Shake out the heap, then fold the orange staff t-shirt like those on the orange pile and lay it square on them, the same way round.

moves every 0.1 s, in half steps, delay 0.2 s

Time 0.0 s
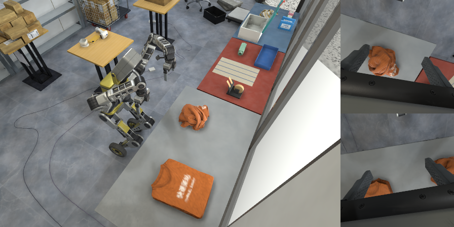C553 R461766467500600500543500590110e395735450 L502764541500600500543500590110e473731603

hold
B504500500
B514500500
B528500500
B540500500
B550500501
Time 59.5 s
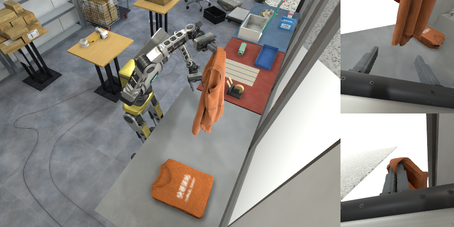C553 R562653458555500417417500445003e473679469 L558784524525530408403500474077e517749639

R494514488500522500500e530518514
R495512489500520500500e527518513
R495512491500518500500e523516511
R496508493500514500500
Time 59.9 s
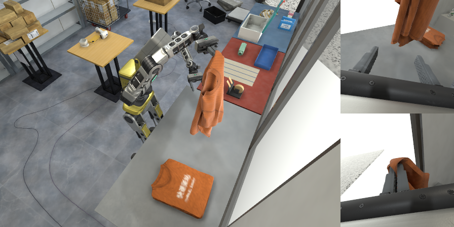C553 R560656455540500409409500460003e480683472 L558784524525530408403500474077e517749639

R497506495500510500500
hold
hold
hold
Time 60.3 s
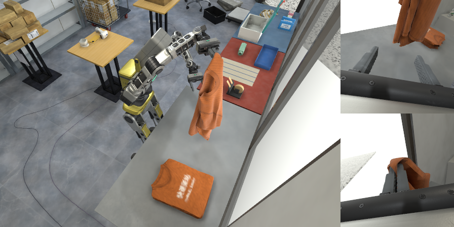C553 R560658454533500406406500467003e483685474 L558784524525530408403500474077e517749639

hold
hold
hold
hold
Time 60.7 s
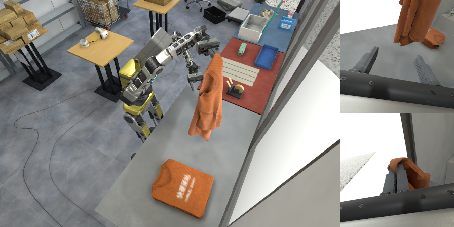C553 R560658454533500406406500467003e483685474 L558784524525530408403500474077e517749639

hold
hold
hold
hold
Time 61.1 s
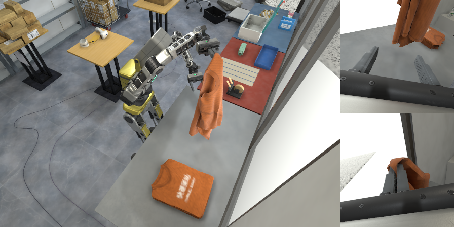C553 R560658454533500406406500467003e483685474 L558784524525530408403500474077e517749639

hold
hold
hold
hold
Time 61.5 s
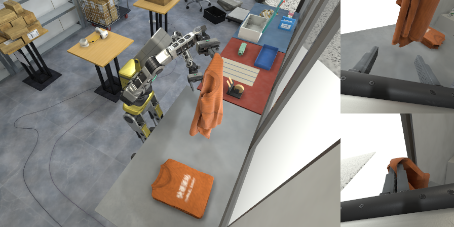C553 R560658454533500406406500467003e483685474 L558784524525530408403500474077e517749639

hold
hold
hold
hold
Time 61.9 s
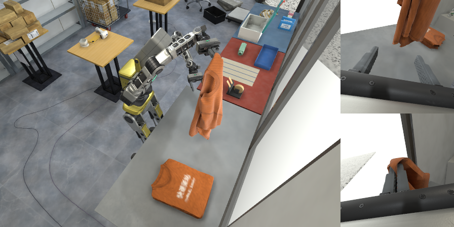C553 R560658454533500406406500467003e483685474 L558784524525530408403500474077e517749639

hold
hold
hold
hold
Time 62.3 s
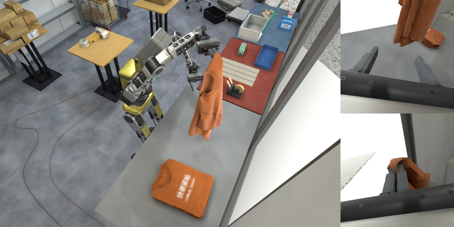C553 R560658454533500406406500467003e483685474 L558784524525530408403500474077e517749639

hold
hold
hold
hold
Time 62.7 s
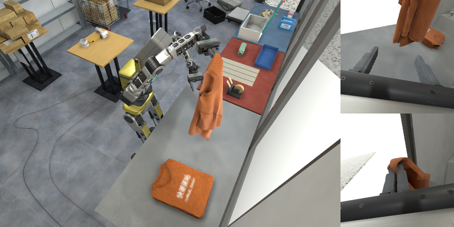C553 R560658454533500406406500467003e483685474 L558784524525530408403500474077e517749639

hold
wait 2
L499502489497504499500
L500506482497506499500
L504504489
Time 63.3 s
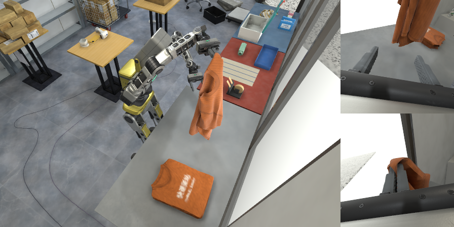C553 R560658454533500406406500467003e483685474 L558784524524530408403500474077e518749638

hold
hold
L500502500
Le504496500
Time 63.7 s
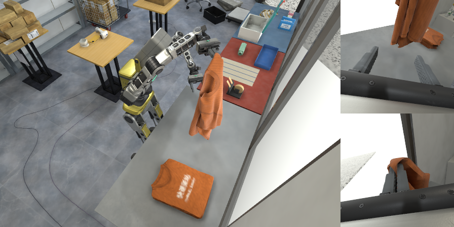C553 R560658454533500406406500467003e483685474 L558785522522529407403500477077e520748637

L500500500
hold
hold
Le501500502
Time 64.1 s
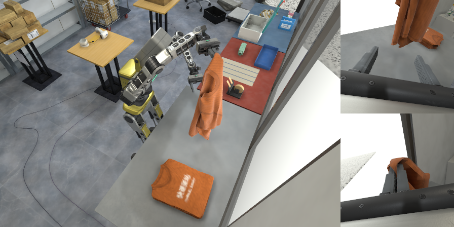C553 R560658454533500406406500467003e483684473 L558785522522529407403500477077e520748637

Le501498502
Le501498502
Le501500502
L501502497500502500496
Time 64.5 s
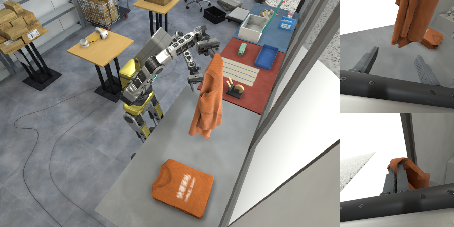C553 R560658454533500406406500467003e483684473 L558785522522529407403500477077e520748637

L502508481496508500500e529496486
Re503508505 L504514464493514499496e545510475
L507516447488518499500
L506520432487524500497
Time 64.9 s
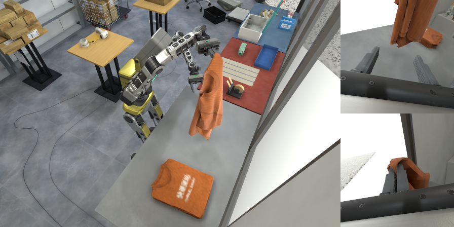C553 R560658454533500406406500467003e483686474 L558786520520529406402500479068e523748635

L508524418482528500500
L508526419481528503496
L507522438487522502500
L504518451490518498496
